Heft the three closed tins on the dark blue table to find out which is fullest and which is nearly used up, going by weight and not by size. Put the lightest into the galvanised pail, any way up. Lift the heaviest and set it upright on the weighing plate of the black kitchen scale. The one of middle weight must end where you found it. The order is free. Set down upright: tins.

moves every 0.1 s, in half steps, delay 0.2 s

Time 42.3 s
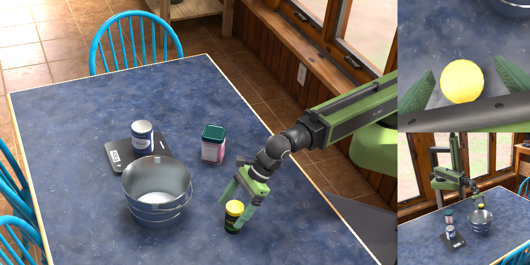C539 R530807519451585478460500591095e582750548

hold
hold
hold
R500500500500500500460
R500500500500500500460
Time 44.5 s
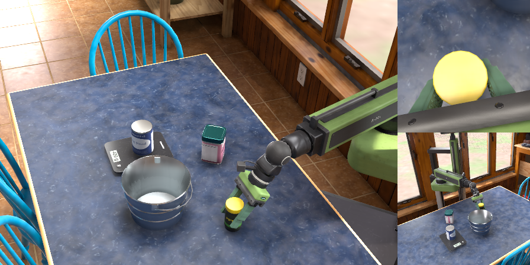C539 R530810519450584478460500591054e584754548

R500430500e506444502
R500434500e502444501
R500434500e502444501
R500436500e500444500
R500436500e500444500
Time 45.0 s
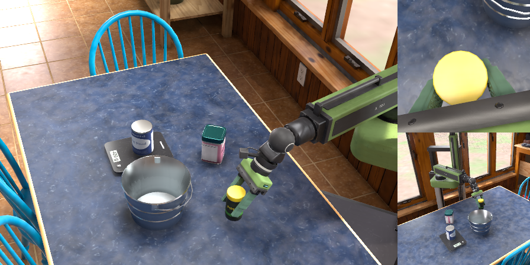C539 R530796519448583477460500591054e585739549

R499436502e500444500
R499434502e502444501
R500434500e502444501
R500436500e500444500
R500440500e496444498
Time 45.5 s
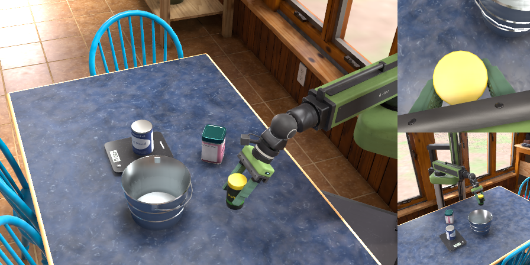C539 R530785519448583477460500591054e584729549

R500450500e491446496
R500466500e493462497
hold
hold
hold
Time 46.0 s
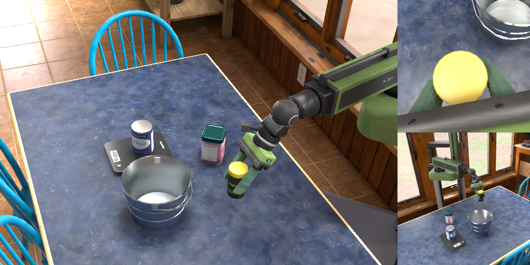C539 R530773519450584478460500591054e583717548

R483500504500502500500
R464498508
R436500516500506500500
R417498521500508500500
R398498526500510500500
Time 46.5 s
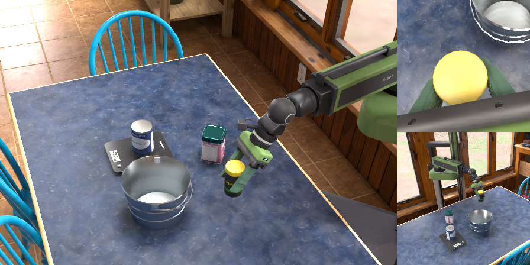C539 R526773519450584478460500592054e581717548

R385498529502512501500
R380498531502512501500
R378498530502512501500
R376498530500512500500
R376498530500512500500
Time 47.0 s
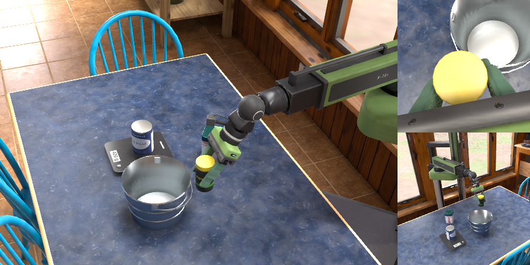C539 R504773525449584482467500595054e562717549

R375498531500512500500
R378496530499512502500
R387496530499512502500
R400496525501510503500
R420498520502508501500
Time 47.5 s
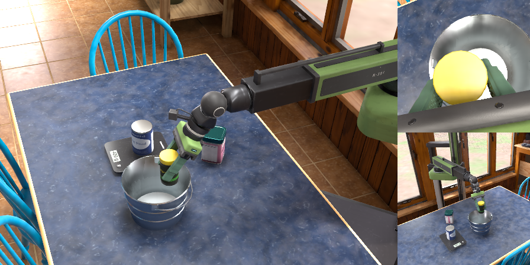C539 R475773531447584487477500597054e533717550

R442498514
R466498509500504500500
hold
hold
hold
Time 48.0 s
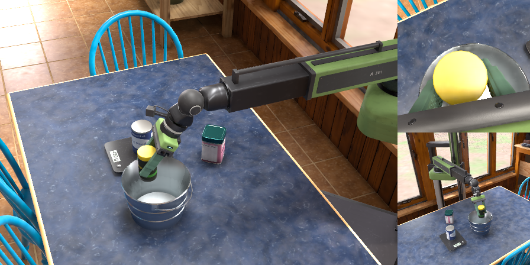C539 R463773534446584490481500598054e522717551

hold
R500506500e500506500
R500518500e500518500
R500532500e500534500
R500548500e498544499
R500562500e494552499
R500568500e492556499
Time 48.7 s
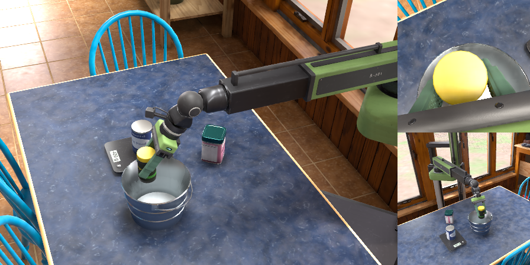C539 R463776534447584490481500598054e522719551

R500568500e494556499
R500566500e496556500
R502564501e498556499
R500564500e498556499
R500562500e500556500
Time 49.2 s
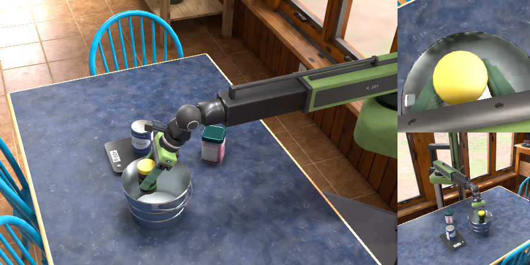C539 R463788534448585490481500598054e521731551

R500562500e500556500
R500564500e500556500
R500564500e500556500
R500564500e498556499
R502560501e502556501
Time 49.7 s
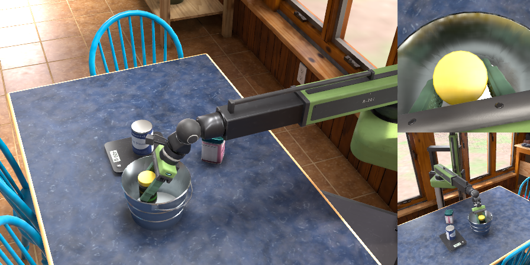C539 R463802534448585490481500598054e521746551

R502550501e510556502
R500534500e507540503
R500516500
hold
hold
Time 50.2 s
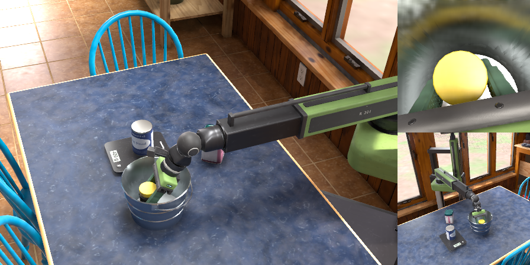C539 R463812534447584490481500598054e522756551

hold
R500500500500500500514
hold
hold
hold
hold
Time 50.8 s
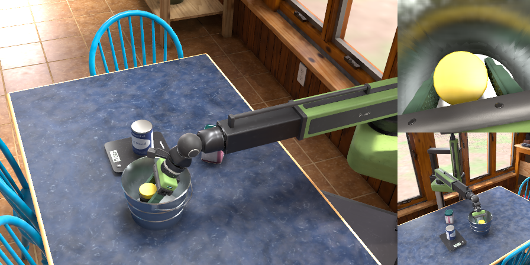C539 R463812534446584490481500598068e522756551

hold
R500498500
R500490500e500490500
R500476500e500476500
R500460500e500460500
R500444500e504450502
R500432500e509446504
R500430500e507444503
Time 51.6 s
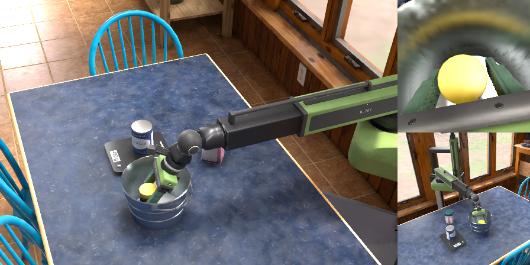C539 R463807534446584490481500598068e522751551

R500432500e506444502
R500436500e502444501
R500436500e502444501
R500434500e502444501
R499436502e502444501
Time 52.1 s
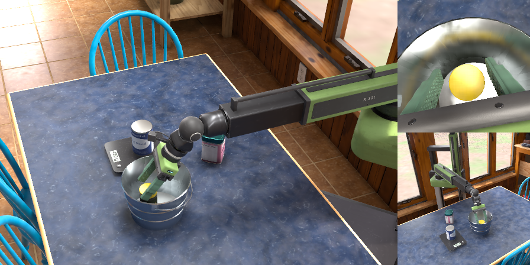C539 R463795534445583489481500598068e523741551

R499436502e502444501
R499436502e499444502
R500438500e500444500
R500446500e494444499
R500460500e492456499
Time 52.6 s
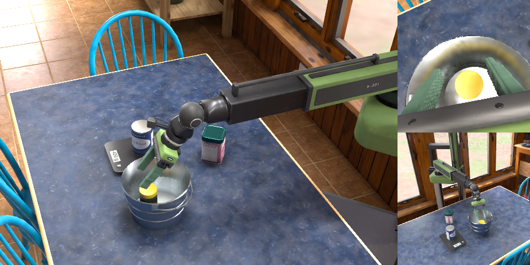C539 R463783535445583489481500598068e523728551

hold
hold
hold
R504500502500500500540
R523500508500500500540
R550500519500500500540
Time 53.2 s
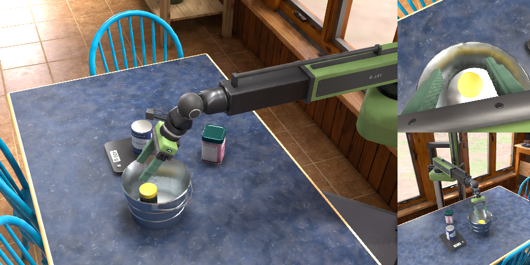C539 R463776535446584490481500598068e522720551

R584500532500500500540
R608500542500500500540
R604500541500500500529
R583500534
R550502519
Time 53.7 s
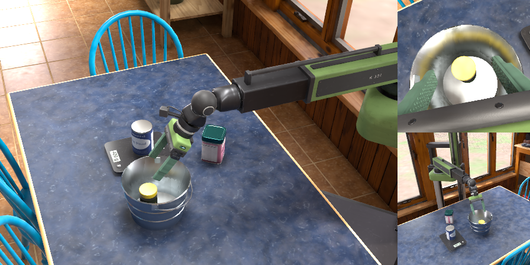C539 R477776540446584490481500598103e539720557

R524502510
hold
hold
hold
hold
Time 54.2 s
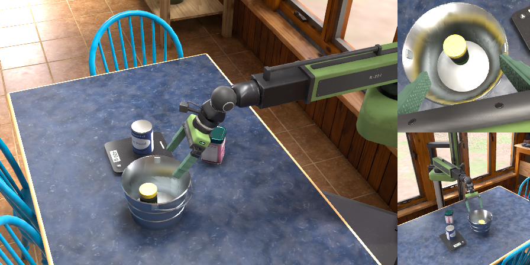C539 R486776544446584490481500598110e545720560

hold
hold
hold
hold
hold
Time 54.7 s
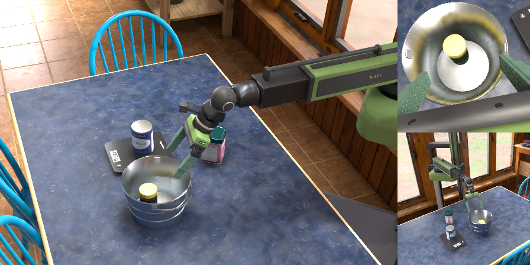C539 R486776544446584490481500598110e545720560

hold
